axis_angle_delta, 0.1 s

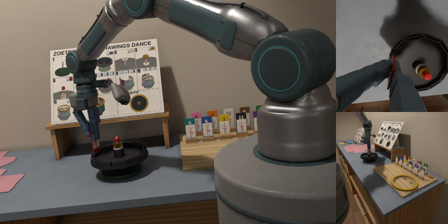R 518 522 866, 0 -1 -100, -38 -92 1, 2. Base. Camera -696 223 1213, 97 4 -23, 1 -99 -11

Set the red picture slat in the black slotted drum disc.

position: 0.0 0.0 -0.7; rotation: 0.93 -0.36 -0.09 0.2; gripper: 0.0
base: 0.0 0.0 0.0
